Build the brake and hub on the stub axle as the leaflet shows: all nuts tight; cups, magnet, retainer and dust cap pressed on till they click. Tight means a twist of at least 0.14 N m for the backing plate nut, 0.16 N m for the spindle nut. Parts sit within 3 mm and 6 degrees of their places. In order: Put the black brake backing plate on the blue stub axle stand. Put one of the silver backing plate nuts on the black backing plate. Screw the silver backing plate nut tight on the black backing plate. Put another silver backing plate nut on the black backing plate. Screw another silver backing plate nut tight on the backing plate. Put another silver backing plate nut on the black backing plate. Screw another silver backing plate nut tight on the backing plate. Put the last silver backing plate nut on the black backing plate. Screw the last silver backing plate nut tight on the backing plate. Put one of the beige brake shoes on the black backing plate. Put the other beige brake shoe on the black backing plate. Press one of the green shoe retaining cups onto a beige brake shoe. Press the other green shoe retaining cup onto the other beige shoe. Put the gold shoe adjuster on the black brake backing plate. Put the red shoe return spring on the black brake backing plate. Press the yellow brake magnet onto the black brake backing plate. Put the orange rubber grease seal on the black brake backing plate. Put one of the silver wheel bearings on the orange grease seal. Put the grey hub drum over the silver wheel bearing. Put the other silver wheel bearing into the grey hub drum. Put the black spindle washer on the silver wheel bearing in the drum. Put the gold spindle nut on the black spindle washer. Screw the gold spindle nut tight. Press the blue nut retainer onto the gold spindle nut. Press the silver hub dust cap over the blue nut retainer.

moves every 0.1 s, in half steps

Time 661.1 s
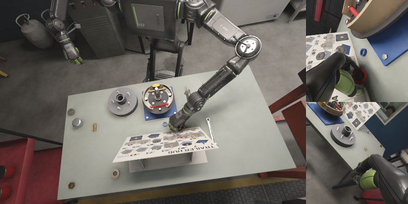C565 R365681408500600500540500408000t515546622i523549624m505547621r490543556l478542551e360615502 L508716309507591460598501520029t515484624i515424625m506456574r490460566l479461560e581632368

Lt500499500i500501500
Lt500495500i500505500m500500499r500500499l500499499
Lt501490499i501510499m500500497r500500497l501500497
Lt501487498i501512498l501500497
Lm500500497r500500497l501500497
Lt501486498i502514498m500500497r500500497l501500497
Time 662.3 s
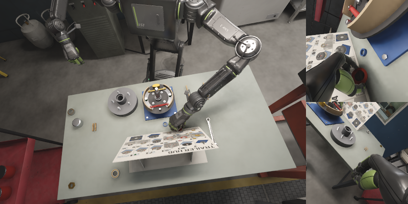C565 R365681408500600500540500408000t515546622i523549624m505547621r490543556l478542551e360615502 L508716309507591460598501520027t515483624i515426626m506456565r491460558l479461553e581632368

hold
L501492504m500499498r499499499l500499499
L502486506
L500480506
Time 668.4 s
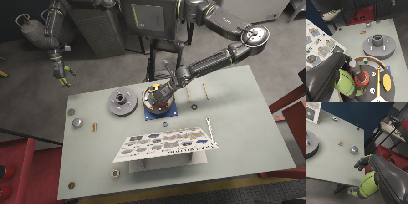C565 R352686377519598496481500402059t515509625i524584626m507584625r490540565l479540556e351628480 L483689348478594527577500563036t515489624i515419625m506457568r490458560l478460553e583621369

R461526416493560483500r500500501 L519426481t500499500m500500506l500501504
R461524416491558484500i500501500 L522424483m500499504r500500503l500500503
R463528415489558485500l500500501 L531434491m500499503r500500502l500500502
R463528415488560487500e502536430 L546446499499502498500r500500502
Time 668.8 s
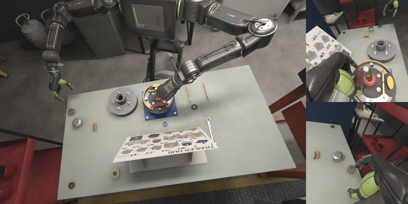C565 R344693358526594481441500419062t515509624i524585626m507585625r490540566l478540559e350637465 L489674345478594527577500563035t515488624i515419625m506457574r490459564l478460558e588617374

R468530422486556490500e505534429 L576468508494504495500
R472530431487548491500l501500501 L606486511489504491500r500500501l501500501
R480536450492530496500 L621500513486504490500
R486536469496512499500 L623506512486506488500
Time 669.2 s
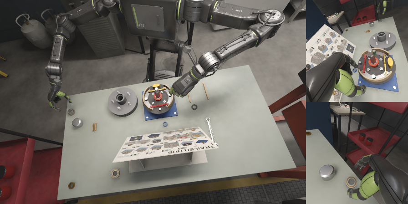C565 R339700343524591467421499439062t515508624i524585626m507586625r490540566l479540559e352644452 L511672347485597519579500561035t515488624i515419625m506457574r490459566l479461559e601621390

R493524485 L621510513484506488500l500500501
L619510513484506488500
L621510513485506486500
R501498502 L619510512485506486500e521542590
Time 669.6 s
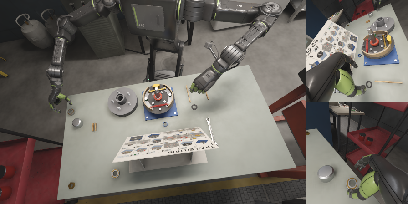C565 R338702342524591466420498439062t515508624i524585626m507586625r490540566l479540559e353646449 L537674350494600508582500557035t515488624i515419625m506457574r490459566l479461560e610630412

L612516511486506490500e514544586
L599520509487506491500e506540574
L573526507
L545530505
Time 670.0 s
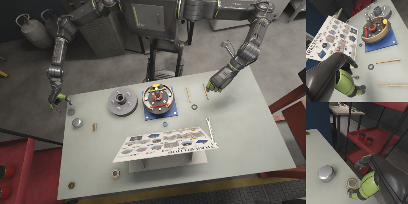C565 R338702342524591466420498439062t515508624i524585626m507586625r490540566l479540559e353646449 L556679351499600500584501555035t515488624i515419625m506457574r490459566l479461560e612638428

L522522504499500498500
hold
hold
hold
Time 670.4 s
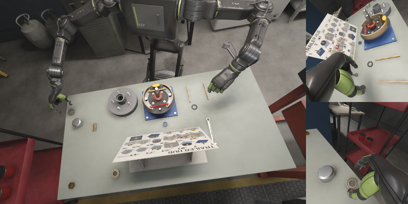C565 R338702342524591466420498439062t515508624i524585626m507586625r490540566l479540559e353646449 L558681351500600500584500555035t515488624i515419625m506457574r490459566l479461560e612639429

hold
hold
R499496503 L499498503
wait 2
R499498503
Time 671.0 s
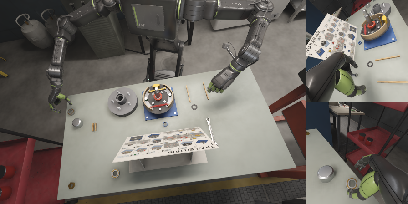C565 R338702342524591466420498439062t515508624i524585626m507586625r490540566l479540559e353646449 L557681351500600500584500555035t515488624i515419625m506457574r490459566l479461560e612639429

hold
hold
Rt500497501i499503501m499495498
Rt500491501i497510501m498481490
Rt500485500i494516499m499463470
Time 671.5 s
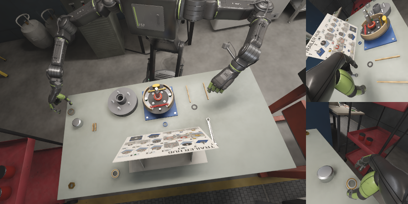C565 R337702342524591466420498439064t515505625i523590627m505578622r490540566l479540559e353646449 L557681351500600500584500555035t515488624i515419625m506457574r490459566l479461560e612639429

Rt500484498i493515497m501466456
Rt500489498m502481463
Rm501495480
Rm500499493
